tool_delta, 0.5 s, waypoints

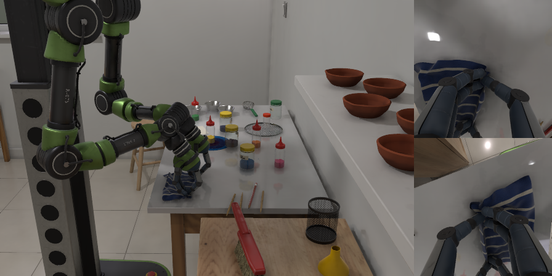R -72 712 1296, 0 100 3, -97 -1 25, 0, tips 0 -5 143, 12 6 144, -12 6 145. L -43 712 1432, 0 100 0, 100 0 -6, 0, tips 0 5 142, 12 -5 144, -12 -6 144. Base. Camera 728, 0 37 93, 100 1 0

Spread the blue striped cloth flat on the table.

R498483460499494491500t500516491i500488495m500487494 L501507459500500499500t500485491i500512494m500512494 B500500500
